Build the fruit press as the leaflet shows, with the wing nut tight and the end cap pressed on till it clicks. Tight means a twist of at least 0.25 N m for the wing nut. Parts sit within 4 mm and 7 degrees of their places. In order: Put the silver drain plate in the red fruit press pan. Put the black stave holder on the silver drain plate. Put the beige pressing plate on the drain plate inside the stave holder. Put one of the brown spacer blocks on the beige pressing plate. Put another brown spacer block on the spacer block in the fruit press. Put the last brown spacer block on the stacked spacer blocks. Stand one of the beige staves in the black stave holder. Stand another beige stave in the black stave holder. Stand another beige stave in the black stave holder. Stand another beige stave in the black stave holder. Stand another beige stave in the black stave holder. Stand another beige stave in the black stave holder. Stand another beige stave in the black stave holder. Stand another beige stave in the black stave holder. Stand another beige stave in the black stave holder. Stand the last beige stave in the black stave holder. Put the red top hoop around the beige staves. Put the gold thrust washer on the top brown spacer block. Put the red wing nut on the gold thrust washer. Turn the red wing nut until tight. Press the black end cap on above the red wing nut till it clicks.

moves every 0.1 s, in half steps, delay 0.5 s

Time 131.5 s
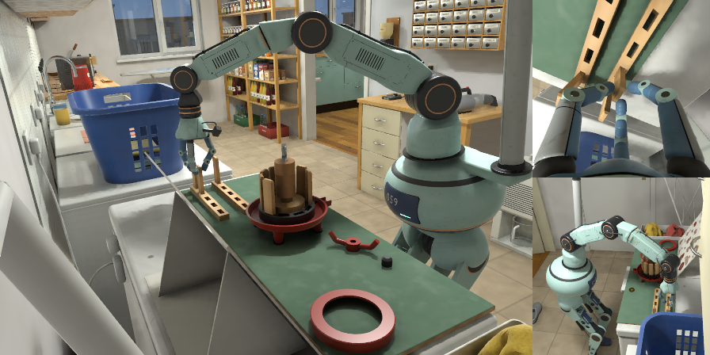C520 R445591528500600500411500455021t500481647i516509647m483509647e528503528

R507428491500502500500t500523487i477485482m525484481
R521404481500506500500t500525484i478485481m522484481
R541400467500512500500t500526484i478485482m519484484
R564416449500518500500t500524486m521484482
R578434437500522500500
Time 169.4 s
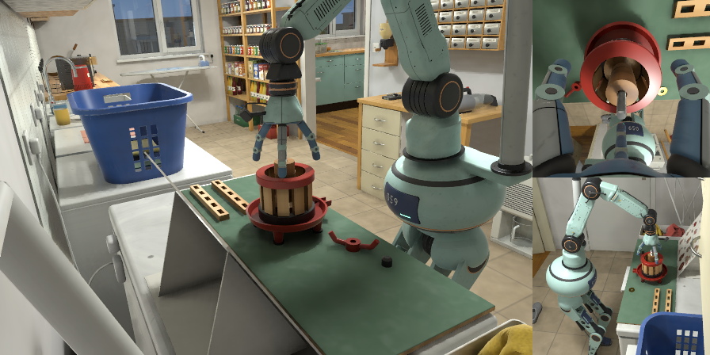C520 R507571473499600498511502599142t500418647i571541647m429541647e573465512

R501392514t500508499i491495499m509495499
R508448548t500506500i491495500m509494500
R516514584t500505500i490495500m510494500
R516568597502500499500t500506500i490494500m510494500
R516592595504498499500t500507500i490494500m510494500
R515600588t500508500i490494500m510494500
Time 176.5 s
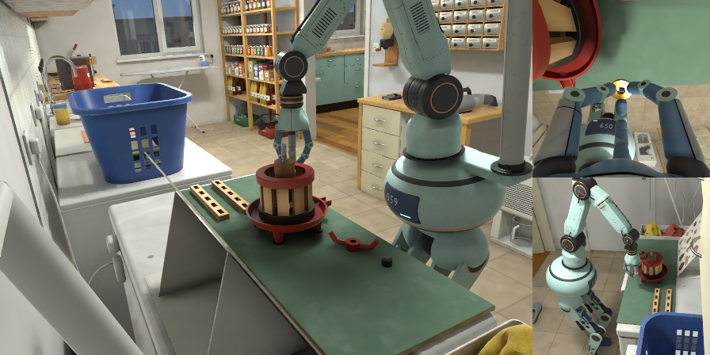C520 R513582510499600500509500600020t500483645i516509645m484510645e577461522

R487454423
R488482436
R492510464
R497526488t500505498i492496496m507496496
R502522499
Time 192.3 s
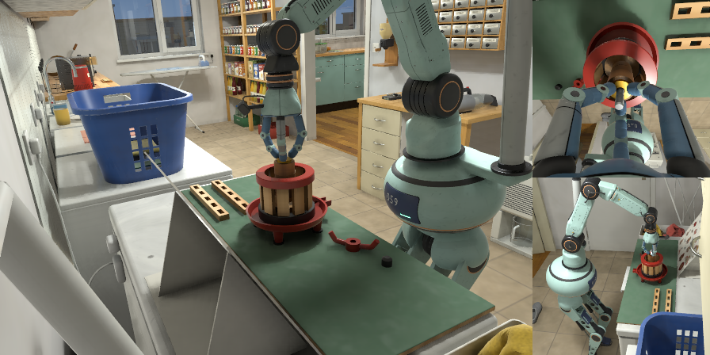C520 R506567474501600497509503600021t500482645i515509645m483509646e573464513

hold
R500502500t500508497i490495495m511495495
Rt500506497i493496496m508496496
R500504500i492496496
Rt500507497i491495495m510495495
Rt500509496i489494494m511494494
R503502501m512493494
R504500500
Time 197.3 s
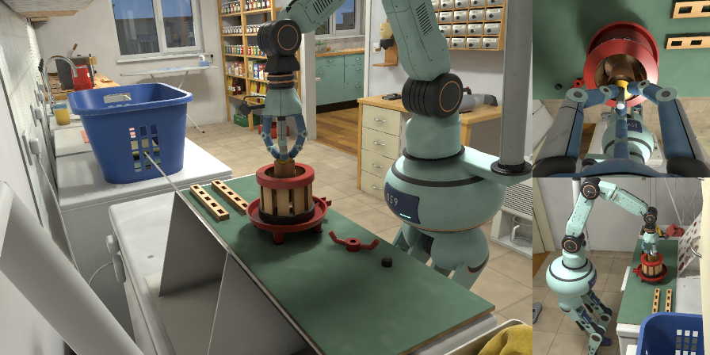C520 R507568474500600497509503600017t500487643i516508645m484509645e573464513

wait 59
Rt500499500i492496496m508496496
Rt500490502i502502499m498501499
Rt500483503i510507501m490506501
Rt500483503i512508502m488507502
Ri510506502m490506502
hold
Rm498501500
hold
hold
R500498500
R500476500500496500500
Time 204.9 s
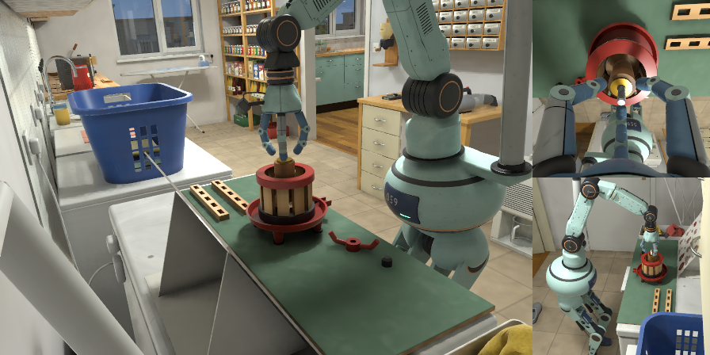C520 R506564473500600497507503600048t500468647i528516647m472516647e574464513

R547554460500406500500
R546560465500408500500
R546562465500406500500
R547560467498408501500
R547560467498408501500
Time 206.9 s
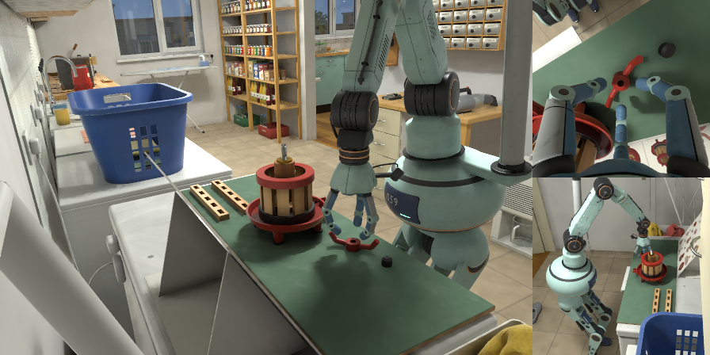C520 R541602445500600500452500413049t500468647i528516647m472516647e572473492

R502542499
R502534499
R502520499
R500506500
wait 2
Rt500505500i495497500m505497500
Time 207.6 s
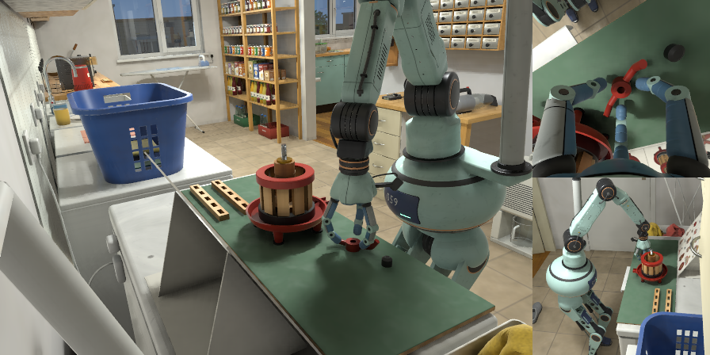C520 R541608445500600500451500413049t500468647i528516647m472516647e570476488

hold
Rt500505500
Rt500505500i495497500m505497500
Rt500505500i495497500m505497500
Rt500505500i495497500m505497500
Rt500501500i495497500m505497500
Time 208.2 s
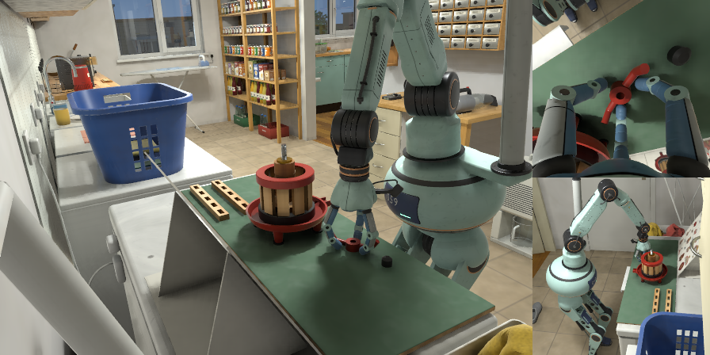C520 R541611445500600500451500413044t500470647i526515647m474515647e569477487

Ri495497500m505497500
Ri495496499m506496499
Rt500503499i497498498m503498498
Rt500512496i487492493m513492493
Rt500521490i476486485m524486485
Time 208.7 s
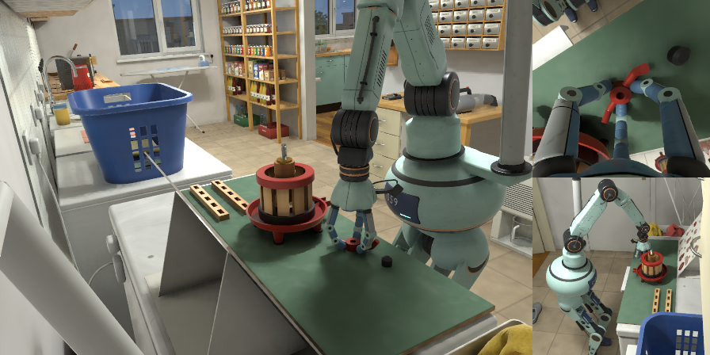C520 R541611445500600500451500413030t500476647i520512647m480512647e569477487

Rt500526486i470482478m530482478
hold
Ri471483479
R500494500t500522489i473485482m526482481
R499472498t500517493i478489488m521485487
R499444498
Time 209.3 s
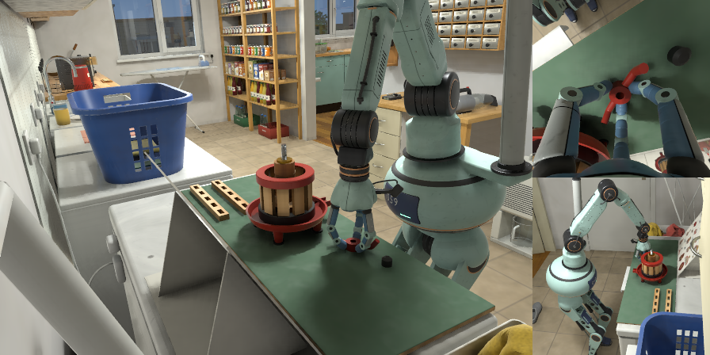C520 R541611445500600500451500413026t500477647i517510647m483511647e569477487

R494414502500498500500t500517492
R488394507502496499500t500520490i476487485m524484484
R477388518502494499500t500523488i473486482m526482481
R464392529500494500500t500525487i471485480m529481479
R448398542500494500500
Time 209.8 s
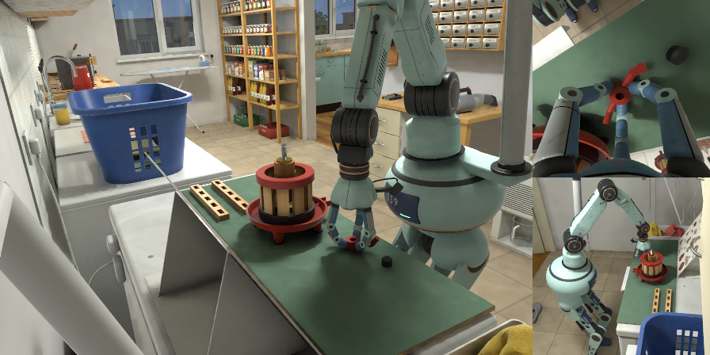C520 R541608445500600500451500413024t500478646i516509646m484511647e570476488

R437408553502494499500
R430418557502494499500m529480479
R426424559502492499500
R426424559503492501500
R427428561501494502500
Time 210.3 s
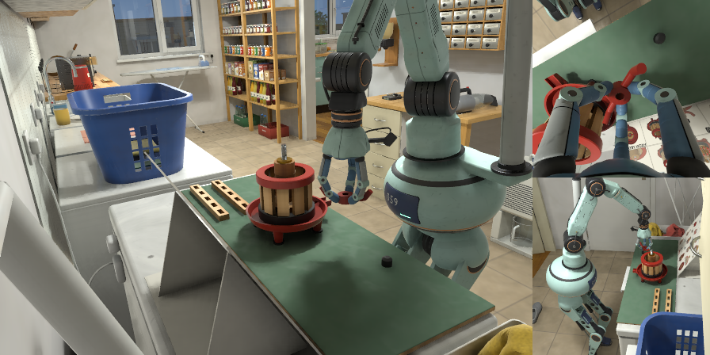C520 R536581449500600500455500411024t500478646i516509646m483511647e579465503

R439456554
R451484545502498499500
R471512524
R488528509
R499522503501500502500
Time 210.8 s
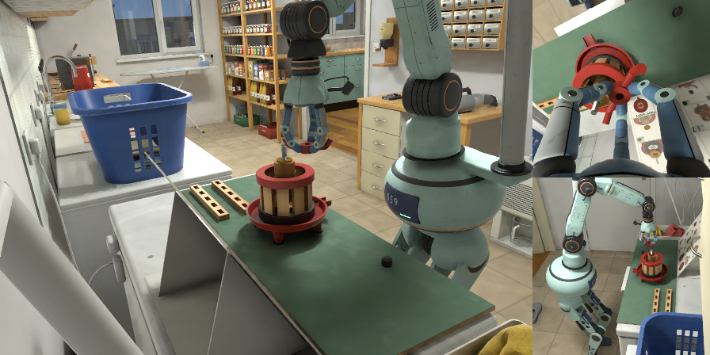C520 R517558464500600500461500408024t500478646i516509646m483511647e581461513

hold
hold
hold
Ri471486480m528479478
hold
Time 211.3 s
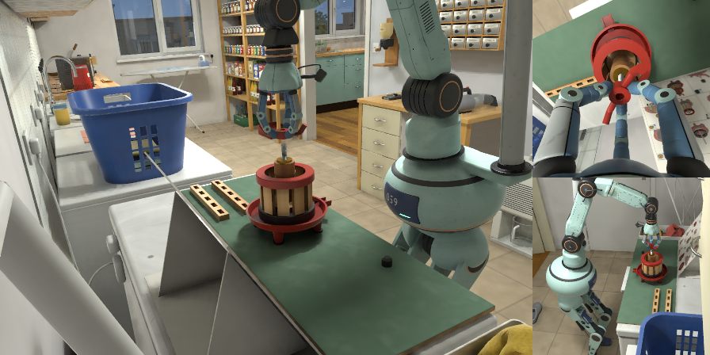C520 R506555474501600500463500407024t500478646i516509646m483511647e577462514

hold
R502502499501500502500
R505506496502500506500
R505508496502500506500
R501510497
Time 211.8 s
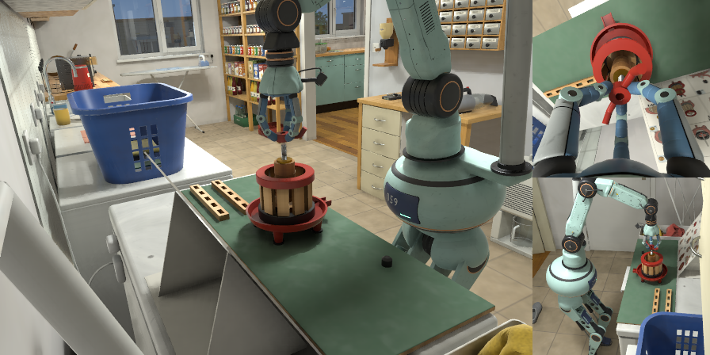C520 R506556474500600500463500407024t500478646i516509646m483510647e577462514

R500512500i472487481
R498512501
R500512500
R500510500
R500510500
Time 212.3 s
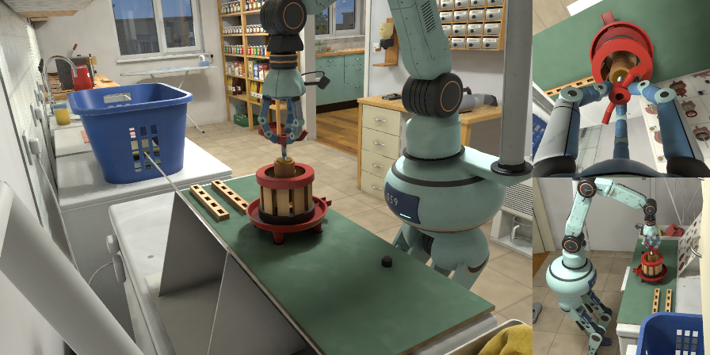C520 R507557473497600501462500407024t500478646i516509646m483510647e578462514

R500510500
R500510500
R500510500
R502510499
R502510499
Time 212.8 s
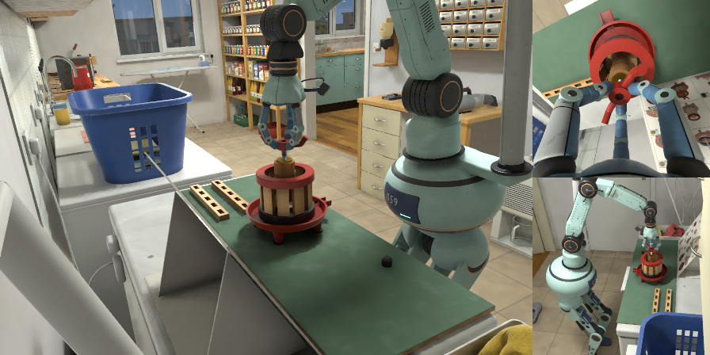C520 R507561473497600501463500407024t500478646i515509646m483510647e577463513

hold
R500498500
R500498500500500500500
hold
hold
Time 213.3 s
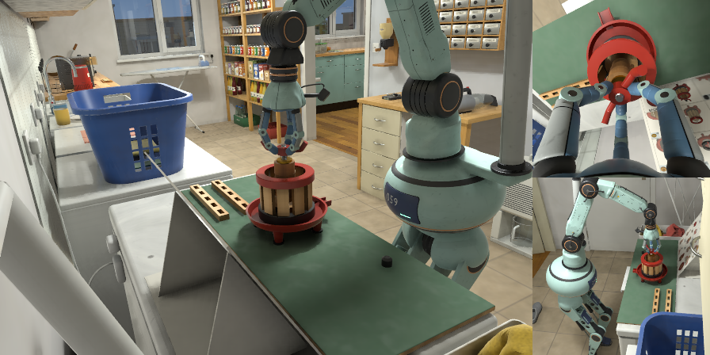C520 R507564473497600501463500407024t500478646i515509646m482510647e576463513

hold
Ri473487483
R500500500500514500500
R500500500500548500500
R500500500500576500500
R500500500500586500500
R500500500500588500500
R497498499500590500500
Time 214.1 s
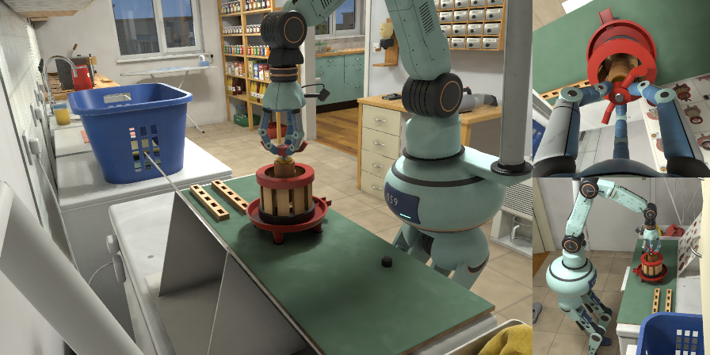C520 R507564473497600501461500408024t500478646i515509646m482510647e576463513

R497498499500588500500
R500500500501588502500
R500500500501588502500
R500500500500586500500
R498500501500586500500
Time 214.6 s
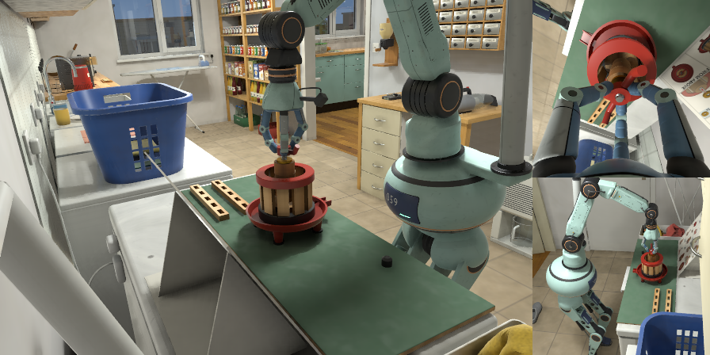C520 R506564473499600503410500457024t500479646i515510646m482510647e575464512

R498498501500588500500
R500498500500572500500
R500498500500538500500
R500498500500512500500t499524487m530479477
hold
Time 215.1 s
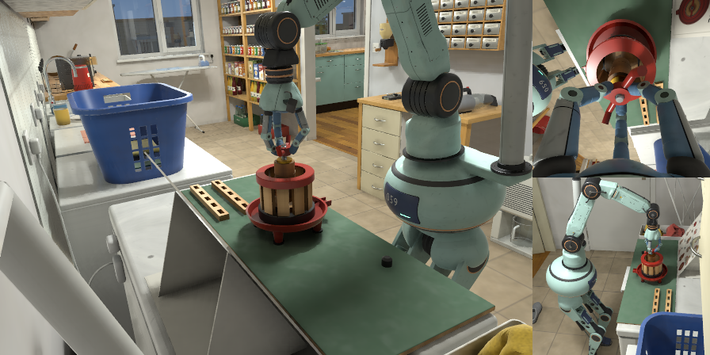C520 R506564473501600504408500538024t500479646i515510646m482510647e573465511

hold
Rt499515493i483492491m520486488
Rt500503499i497498499m504497499
Rt500498500i501501500m499501500
Rt500496500i503502500m497501500
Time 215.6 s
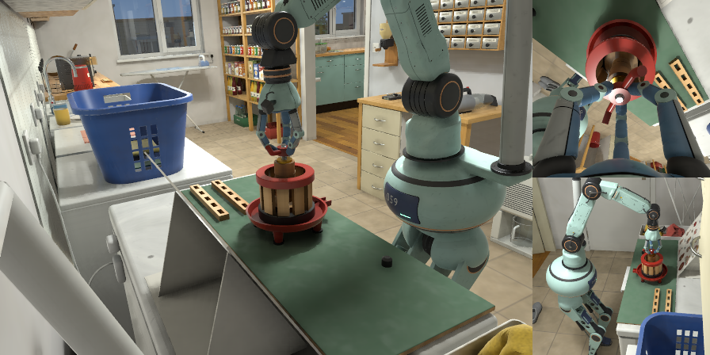C520 R506564473503600503432500573024t500478646i515510646m482511647e572465511

Rt500493500i508505500m493504499
Rt500479500i521511500m481510499
Rt500471500i529516500m471516498
R500502500t500465500i533518500m468518499
Rt500477500
Rm489507500
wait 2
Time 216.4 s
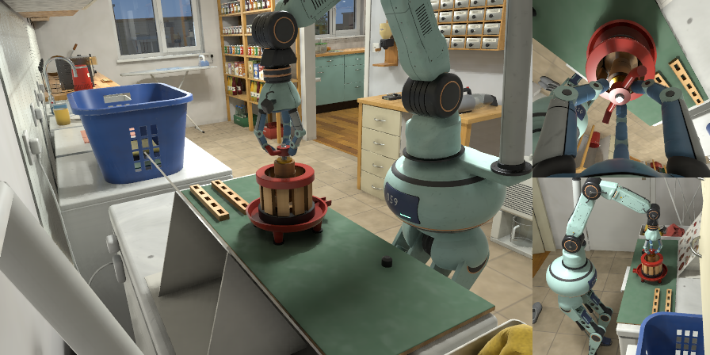C520 R506564473503600503432500573044t500468647i524515647m474515647e572465511

hold
hold
R480498497499496503500
R430494491495486504500
R395494496495478504500
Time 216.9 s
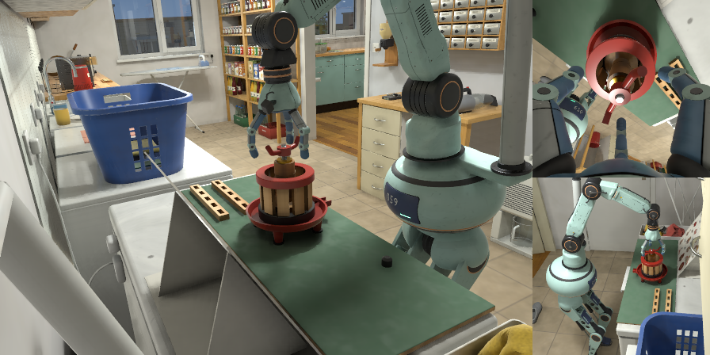C520 R506564473503600503432500573115t500434647i556533647m443533647e572465511

R399498522497476503500
R430500551498476501500
R465500574498476501500
R498502576501476502500
R533502567501476502500
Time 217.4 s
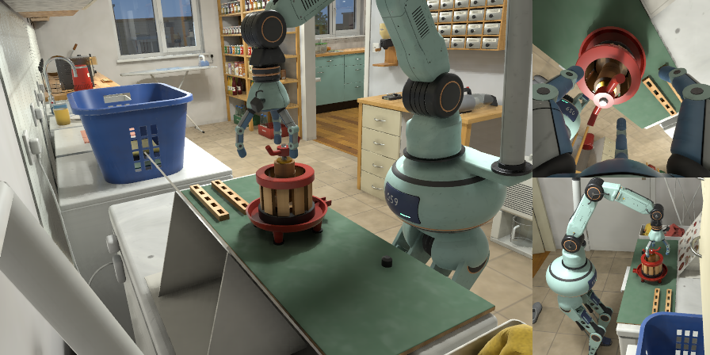C520 R496563472501600501427500568116t500434647i556533647m443533647e569467510

R562500538501476502500t500502500
R577500500500476500500
R576500459502474499500
R556502424502474499500t500498499
R521502406499476498500
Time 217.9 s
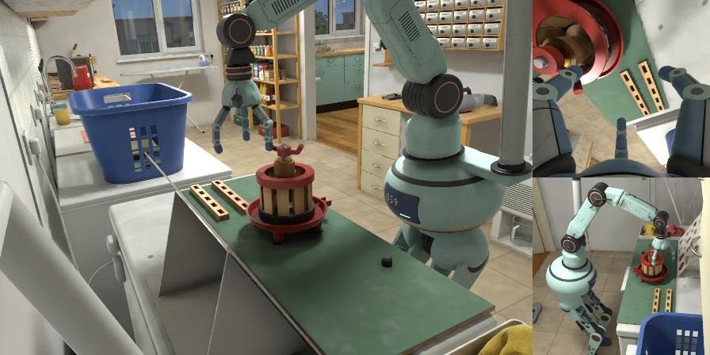C520 R484563486500600500414500552116t500433647i557533647m443533647e561471513

R480500405499478498500t500497500
R445500421499478498500
R418502450500476500500t500498500
R411502486498476501500
R424502525498476501500t500501500
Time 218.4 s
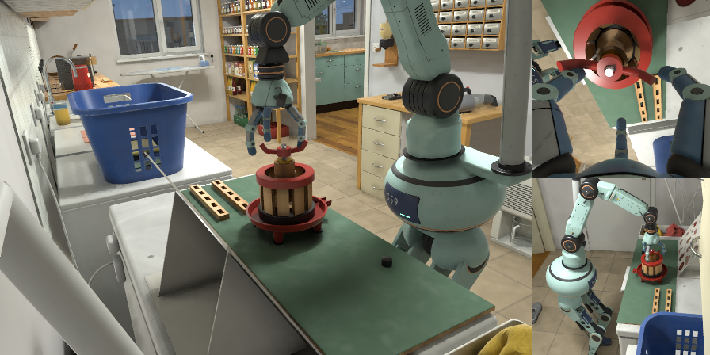C520 R502563479499600500404499528114t500436646i557533647m443533647e573464515

R448502555498476501500t500503500
R485502572501476502500
R525500570501476502500t500503501
R561500547500476500500t500502501
R583502515500476500500
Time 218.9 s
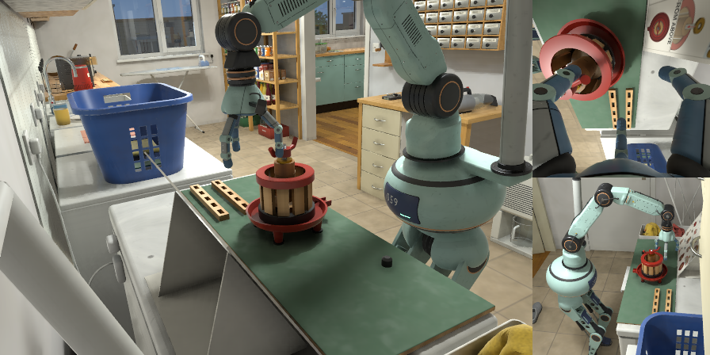C520 R484563466501600500400501506118t500431646i557533647m443533647e559475505

R586502473500476500500
R572500437500476500500t500498500
R545498412502476499500
R511498401501476497500t500497499
R468500407499478498500
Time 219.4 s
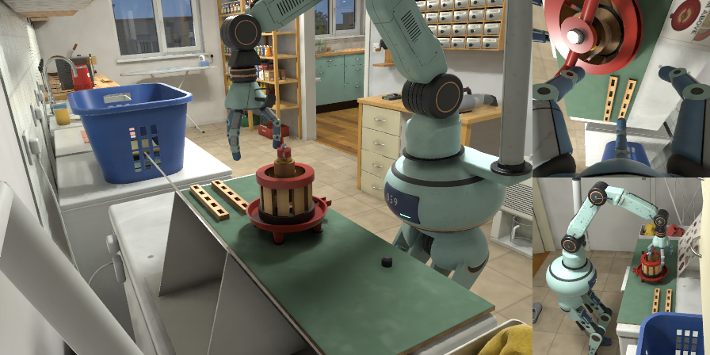C520 R489564481500600500402500482114t500436647i557533647m443533647e562471512

R435502433497478499500
R420504471498476501500
R424504508498476501500
R445504545498476501500t500503501
R476504570500476500500
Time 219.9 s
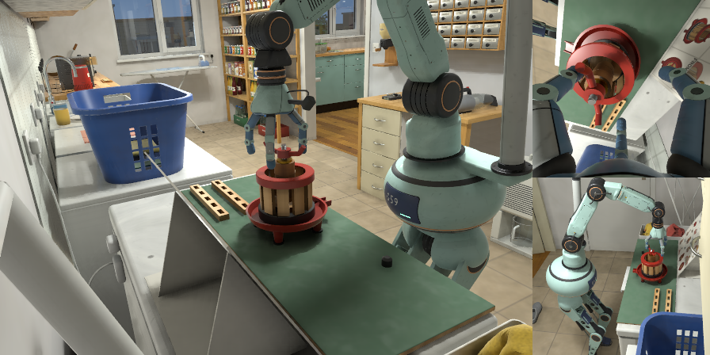C520 R500564461500600501408500460116t500433647i557533647m443533647e569468507

R518500573501476502500t500502501
R554498561501476502500
R584496534500476500500
R596498499500476500500
R591498458502476499500t500498499
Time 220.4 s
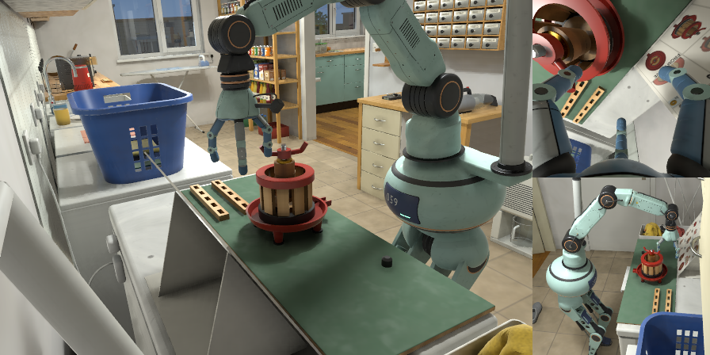C520 R483565461501600500420500440116t500434646i557533647m443533647e556478502

R568500426502476499500t500497499
R533502408499476498500
R495504410499478498500
R457502429499478498500
R435502461499476498500
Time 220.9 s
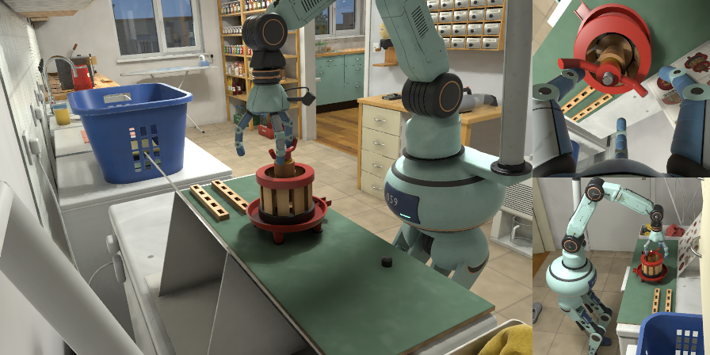C520 R501564470499600500436499424115t500436647i557533647m443533647e569467510

R427504501498476501500t500502500
R440504534498476501500t500503500
R467502564498476501500
R501500579501476502500t500502501
R541500576501476502500
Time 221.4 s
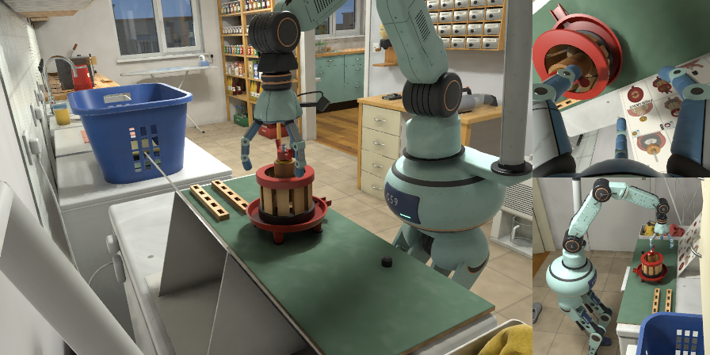C520 R502564449500600501455501411117t500431646i557533647m443533647e567471501

R572500558500476500500t500499500
R595500523500476500500t500497500
R587500498502480499500
R549500494502490499500t500497500
R513500506501484497500
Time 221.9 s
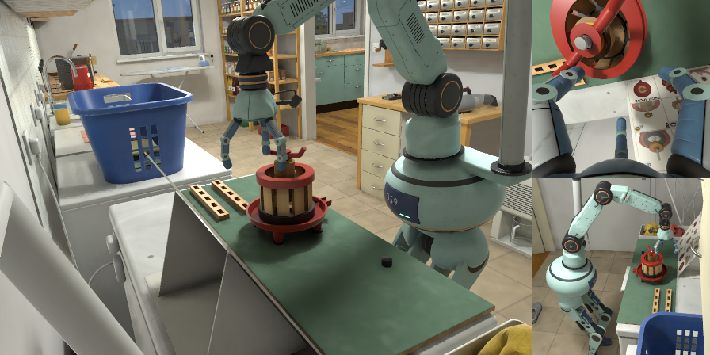C520 R493565462500600500476500403114t500437647i557533647m443533647e562473503

R496502529499450498500
R496502540499436498500
R499500524500462500500t500501500
hold
R499500498502498499500
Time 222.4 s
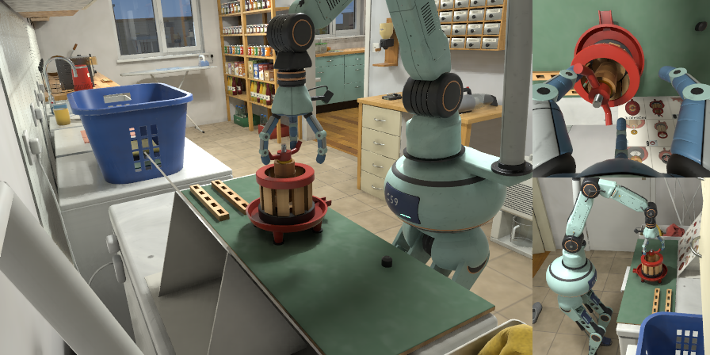C520 R511565467499600500492500400116t500434647i557533647m443533647e576464511

hold
R498500501500500500500
hold
hold
R502502499t500503500i497498500m503498500
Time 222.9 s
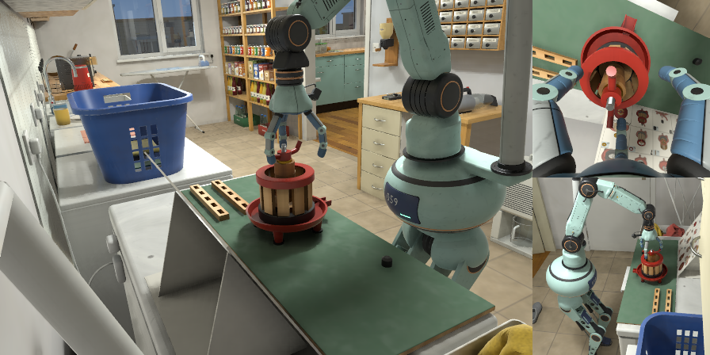C520 R511566472500600500527500404116t500434647i557533647m443533647e577463513

R504504499t500512500i490494500m510494500
Ri490494500m510494500
R502500499500502500500i490494500m510494500
R500500496500516500500t500504500i490494500m510494500
R500500494500530500500t500503500i490494500m510494500
R498500494500536500500t500505500i491494500m510494500
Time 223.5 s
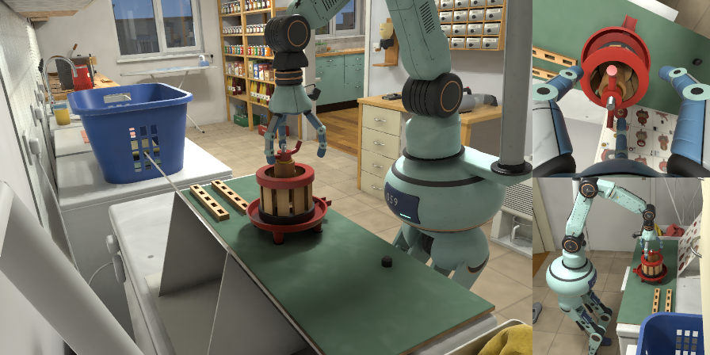C520 R511566472500600500527500404115t500435647i556533647m443533647e576463513

R498500494500536500500t500507500i496497500m504497500
R498502494500536500500t500511500i497498500m504497500
R498502494500538500500t500503499i495497499m504496499
R496500495500538500500t500510498i484491496m516490496
R496500495500538500500t500519495i474486491m525485491
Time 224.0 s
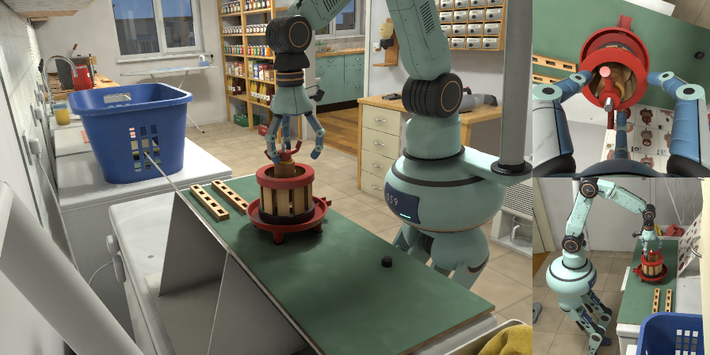C520 R511566472500600500516500401082t500447647i541524647m459524647e576463513

R494500496500536500500t500521494i476487490m524486490
R493500494500536500500t500498501i512507503m488507503
R496502495500538500500t500489504i521512507m477511507
R497502497500536500500t500486505m472513507
R495500498500536500500t500495501m490505502
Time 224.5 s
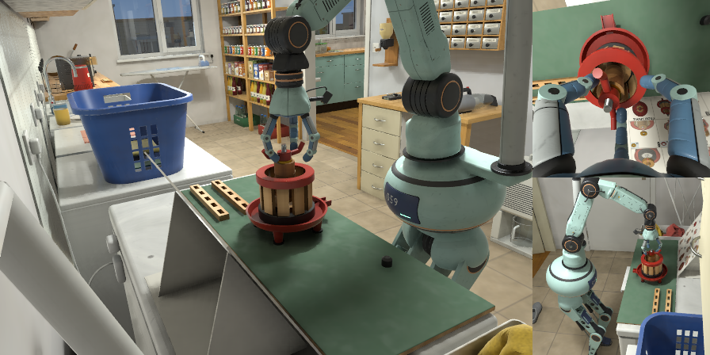C520 R511566470500600500480500402060t500457646i531518646m469519646e575464512

R493500498500536500500t500500499m500500499
R493500498498538501500t500502499m504498499
R495500498500536500500
R494500500500536500500m502498500
R493500498500536500500m501498500
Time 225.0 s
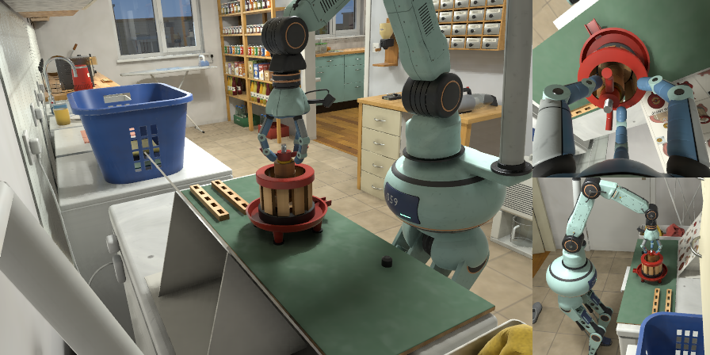C520 R509566469500600500448501415062t500460647i532518646m465520647e574464511

R494500500500538500500m501498500
R494500500500538500500
R494500500500536500500m500498500
R496502501500536500500
R496502501500536500500
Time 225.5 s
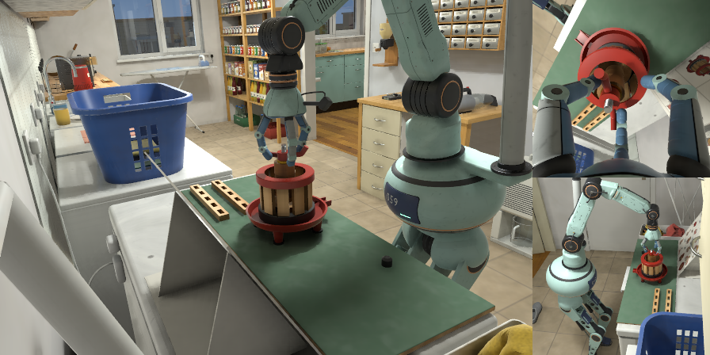C520 R507566468500600500422500438065t500460647i534520646m465521647e573465510

R495500504500536500500
R495500504500536500500
R495502504501538502500m498497500
R495502504501538502500
R498500505498536501500m496497500
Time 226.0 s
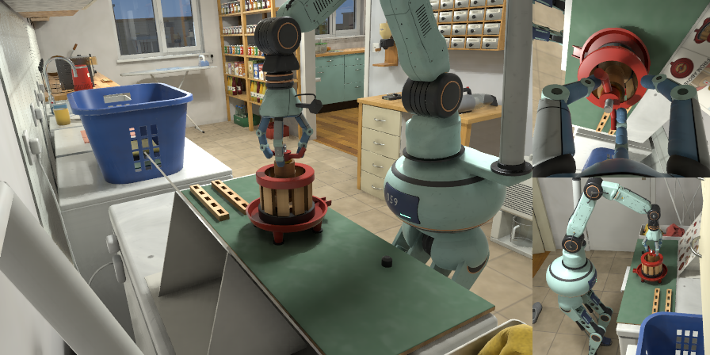C520 R506566468500600500405501469064t500460647i534520646m466520647e572466510

R498500505498526501500
R502500499500492500500m494496500
hold
Rm494497500
Rm495498500
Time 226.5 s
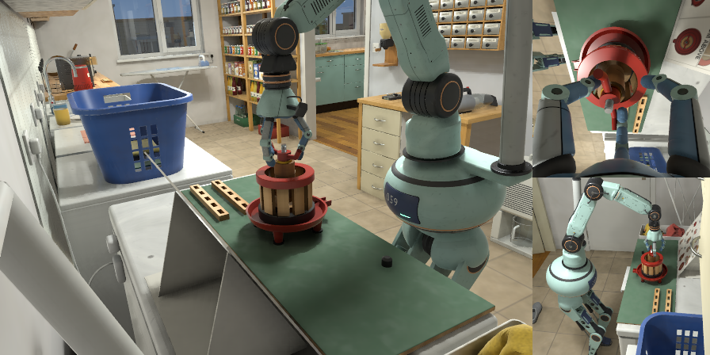C520 R504567469500600501400500503063t500460647i534520646m468521647e571466510

hold
R501500502500504500500
R499500503500514500500m495499500
R498500505500524500500
R498500505500528500500
R498500505500526500500m493498501
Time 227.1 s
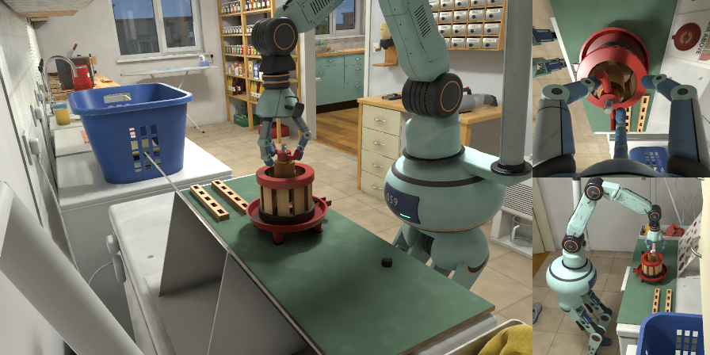C520 R504567469500600500400500506063t500460647i534520646m466519646e571466510

R500500504500516500500t500502500m492497501
Rm491496501
Rt500504499m489496500
Rm489495500
Rt500505499m488495500
